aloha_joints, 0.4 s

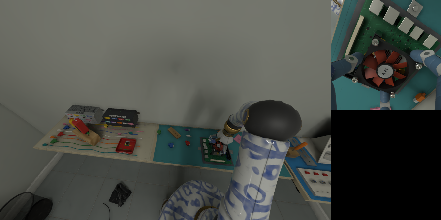R joints -14 31 -15 113 13 38 -28, 480 13 70, -1 0 -100, 95 32 -1, 84, tips 0 -48 146, 47 25 146, -44 23 146. Torso joints 579. Base. Head 25 45. Camera 14 186 754, 64 30 -71, 42 -91 0
[-0.244, 0.541, -0.260, 1.979, 0.220, 0.656, -0.487, 0.59, 0.000, -0.048, 0.146, 0.047, 0.025, 0.146, -0.044, 0.023, 0.146, 0.579, 0.000, 0.000, 0.000, 0.438, 0.787]

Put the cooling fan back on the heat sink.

[-0.244, 0.545, -0.260, 1.975, 0.221, 0.656, -0.485, 0.63, 0.000, -0.052, 0.146, 0.049, 0.026, 0.147, -0.047, 0.025, 0.147, 0.579, 0.000, 0.000, 0.000, 0.438, 0.787]
